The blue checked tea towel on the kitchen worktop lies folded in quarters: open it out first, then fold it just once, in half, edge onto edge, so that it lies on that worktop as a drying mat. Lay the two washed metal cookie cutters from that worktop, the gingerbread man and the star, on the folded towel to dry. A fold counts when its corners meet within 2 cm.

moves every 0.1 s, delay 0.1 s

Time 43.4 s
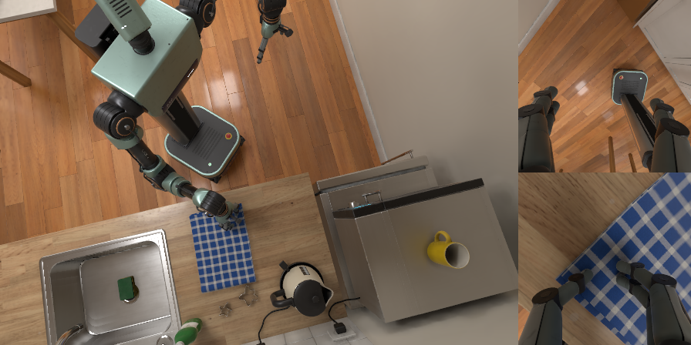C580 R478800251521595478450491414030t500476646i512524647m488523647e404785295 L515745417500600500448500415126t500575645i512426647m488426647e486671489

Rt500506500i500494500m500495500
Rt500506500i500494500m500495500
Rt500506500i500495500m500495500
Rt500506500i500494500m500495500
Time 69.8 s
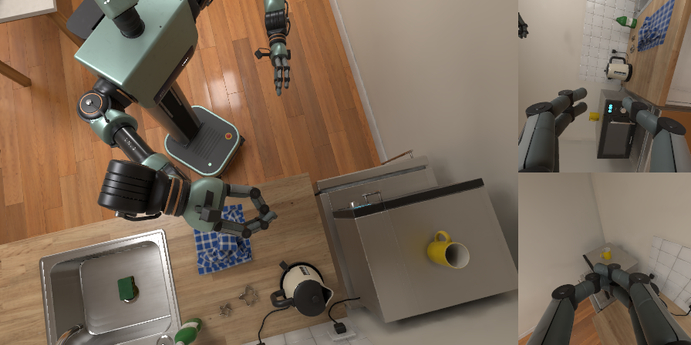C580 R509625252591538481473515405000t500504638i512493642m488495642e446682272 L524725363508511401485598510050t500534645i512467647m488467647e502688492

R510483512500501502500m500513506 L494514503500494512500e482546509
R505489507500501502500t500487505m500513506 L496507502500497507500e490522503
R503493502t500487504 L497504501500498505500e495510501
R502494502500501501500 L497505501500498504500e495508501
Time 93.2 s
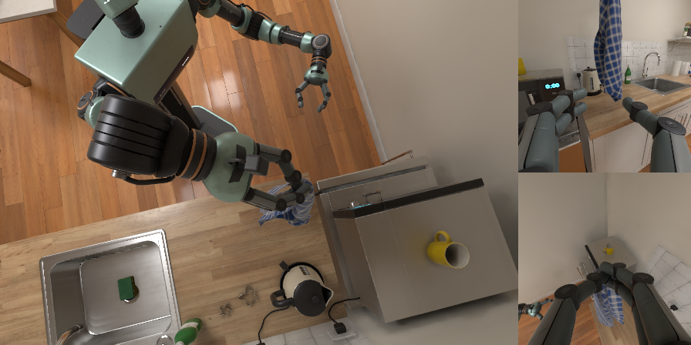C580 R519603262583554484480500402000t500499645i512502646m488504647e440641294 L552738353480501402402507521050t500534645i512467647m488467647e497758448

hold
hold
hold
hold
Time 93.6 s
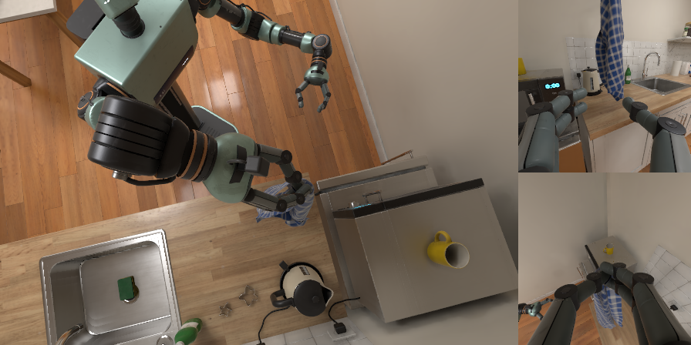C580 R519603262583554484480500402000t500499645i512502646m488504647e440641294 L552738353480501402402507521050t500534645i512467647m488467647e497758448

hold
hold
hold
hold
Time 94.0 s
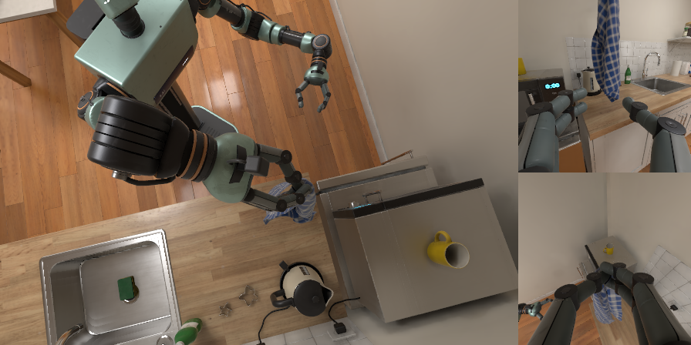C580 R519603262583554484480500402000t500499645i512502646m488504647e440641294 L552738352480501402402507521050t500534645i512467647m488467647e497758448

hold
hold
hold
hold
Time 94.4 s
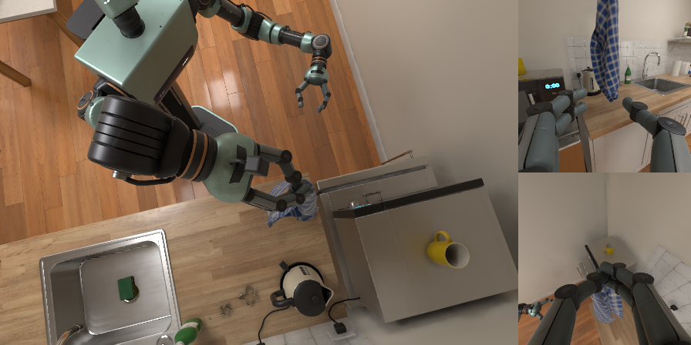C580 R519603262583554484480500402000t500499645i512502646m488504647e440641294 L552738353480501402402507521050t500534645i512467647m488467647e497758448

hold
hold
hold
hold
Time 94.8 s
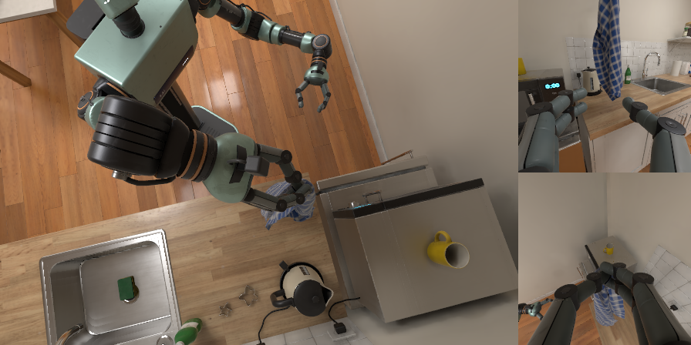C580 R519603262583554484480500402000t500499645i512502646m488504647e440641294 L552738352480501402402507521050t500534645i512467647m488467647e497758448

hold
hold
hold
hold
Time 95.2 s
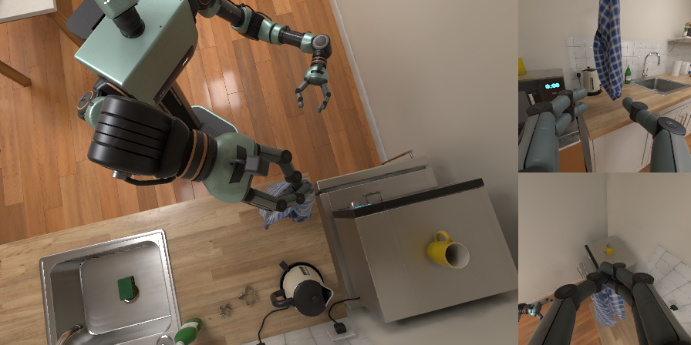C580 R519603262583554484480500402000t500499645i512502646m488504647e440641294 L552738352480501402402507521050t500534645i512467647m488467647e497758448

hold
hold
hold
hold
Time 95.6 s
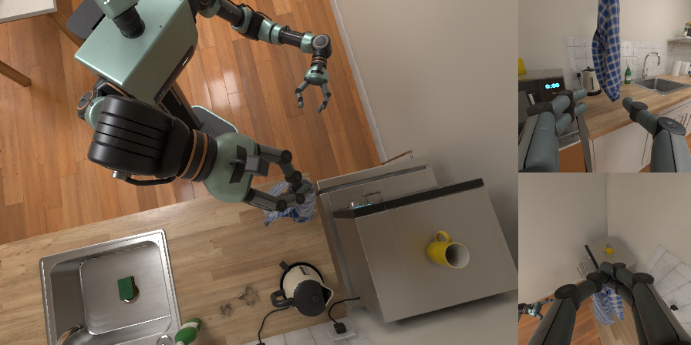C580 R519603262583554484480500402000t500499645i512502646m488504647e440641294 L552738352480501402402507521050t500534645i512467647m488467647e497758448

hold
hold
hold
hold
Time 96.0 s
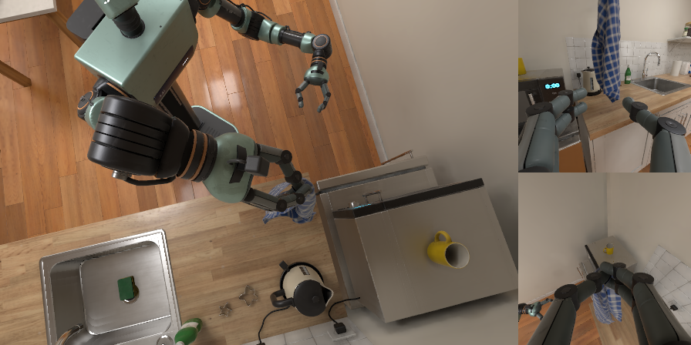C580 R519603262583554484480500402000t500499645i512502646m488504647e440641294 L552738352480501402402507521050t500534645i512467647m488467647e497758448

hold
hold
hold
hold
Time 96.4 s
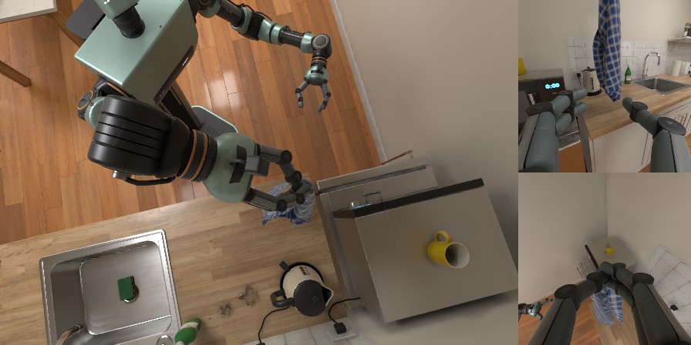C580 R519603262583554484480500402000t500499645i512502646m488504647e440641294 L552738352480501402402507521050t500534645i512467647m488467647e497758448

hold
hold
hold
hold
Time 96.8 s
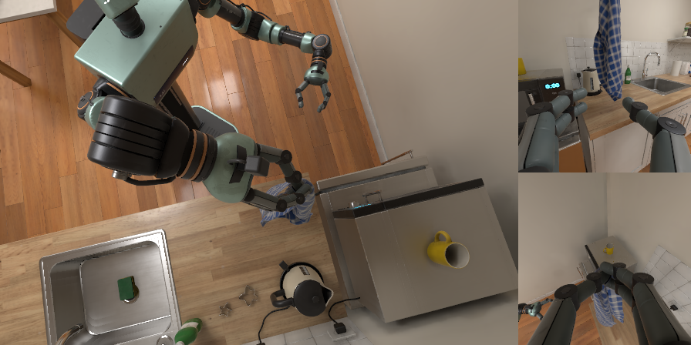C580 R519603262583554484480500402000t500499645i512502646m488504647e440641294 L552738352480501402402507521050t500534645i512467647m488467647e497758448

hold
hold
hold
hold
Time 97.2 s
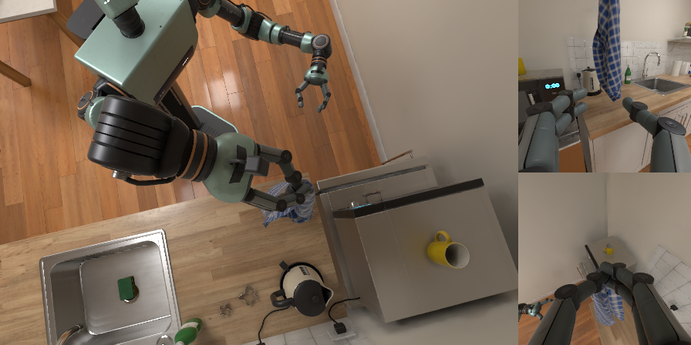C580 R519603262583554484480500402000t500499645i512502646m488504647e440641294 L552738352480501402402507521050t500534645i512467647m488467647e497758448

hold
hold
hold
hold
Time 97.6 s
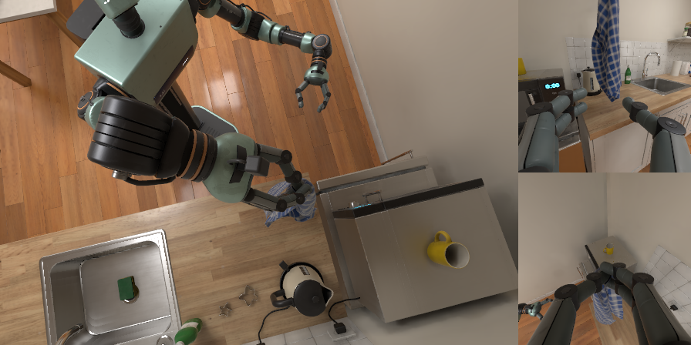C580 R519603262583554484480500402000t500499645i512502646m488504647e440641294 L552738352480501402402507521050t500534645i512467647m488467647e497758448

hold
hold
R498499501503502499500
R498499501507504499500
R499499502509505498500
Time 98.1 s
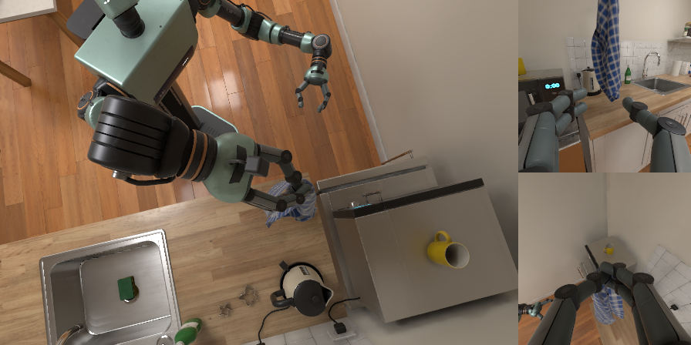C580 R519603262583553484479502402000t500499645i512502646m488504647e440641294 L552738352480501402402507521050t500534645i512467647m488467647e497758448

R499499503510506497500
R500499503512507497500
R500499502513508497500
R500498503514509496500
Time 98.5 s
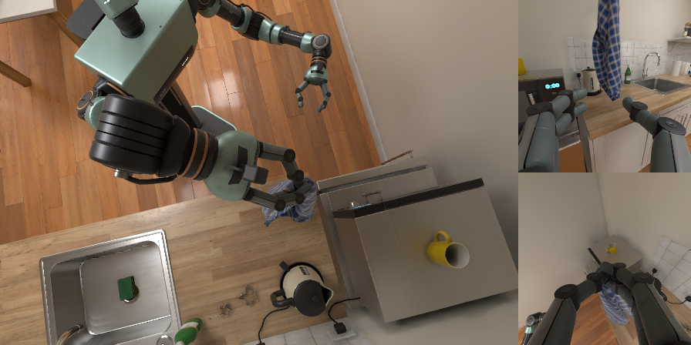C580 R520603263583553485472517406000t500499645i512502646m488504647e440641294 L552738353480501402402507521050t500534645i512467647m488467647e497758448

R500498503514509496500
R500498503515509496500
R501499504516509496500
R501499504515509496500
